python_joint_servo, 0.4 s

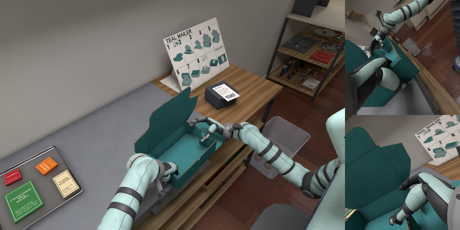R joints 12 13 1 108 68 -40 50, 539 -155 925, 39 91 -17, 92 -38 9, 62, tips 3 -10 101, 17 60 105, 6 70 107. L joints 65 46 -61 97 107 -65 -13, 472 52 867, 0 0 -100, -6 100 0, 6, tips 13 -33 103, 19 -51 104, 4 -52 104. Torso joints 234. Base. Camera 170 332 1575, 52 -51 -68, -70 -72 0
right.servo_j([0.205, 0.229, 0.019, 1.889, 1.190, -0.703, 0.874])
right.gripper.move(0.062)
right.move_thumb(0.003, -0.010, 0.101)
right.move_index(0.017, 0.060, 0.105)
right.move_middle(0.006, 0.070, 0.107)
left.servo_j([1.130, 0.807, -1.065, 1.701, 1.865, -1.139, -0.234])
left.gripper.move(0.006)
left.move_thumb(0.013, -0.033, 0.103)
left.move_index(0.019, -0.051, 0.104)
left.move_middle(0.004, -0.052, 0.104)
torso.move(0.234)
base.move(0.000, 0.000, 0.000)

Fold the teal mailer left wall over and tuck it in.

right.servo_j([0.200, 0.226, 0.018, 1.882, 1.190, -0.702, 0.876])
right.gripper.move(0.060)
right.move_middle(0.003, 0.065, 0.107)
left.servo_j([1.129, 0.804, -1.066, 1.697, 1.865, -1.139, -0.237])
left.gripper.move(0.000)
left.move_thumb(0.013, -0.035, 0.102)
left.move_index(0.019, -0.049, 0.104)
left.move_middle(0.004, -0.050, 0.104)
